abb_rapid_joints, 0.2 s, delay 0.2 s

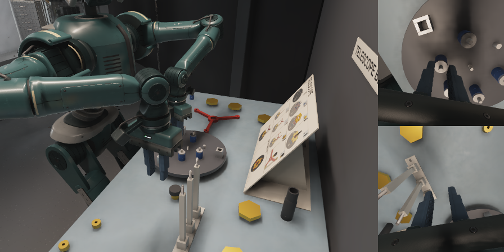R joints 115 70 -114 116 -84 87 -36, 397 -321 982, 1 -2 -100, -99 17 -1, 26. L joints 99 15 -113 119 -93 69 -17, 310 17 880, 0 1 -100, 87 -50 0, 22. Torso joints 387. Base. Camera 622 -753 1382, -28 82 -50, 94 33 1
T_ROB_R: MoveAbsJ [114.9,69.6,-113.5,116.1,-83.5,86.5,-35.9], vmax, fine, tool0;
T_ROB_R: g_MoveTo 25.6;
T_ROB_L: MoveAbsJ [98.6,15.0,-112.5,119.0,-92.6,68.8,-17.0], vmax, fine, tool0;
T_ROB_L: g_MoveTo 21.7;
Set_torso [386.7];
Set_base [0.0,0.0,0.0];

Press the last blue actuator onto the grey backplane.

T_ROB_R: MoveAbsJ [114.8,69.6,-113.6,116.1,-83.6,86.5,-35.9], vmax, fine, tool0;
T_ROB_L: MoveAbsJ [99.1,15.8,-112.3,119.7,-92.0,69.1,-17.4], vmax, fine, tool0;
T_ROB_L: g_MoveTo 25.6;
Set_base [0.0,0.1,0.0];
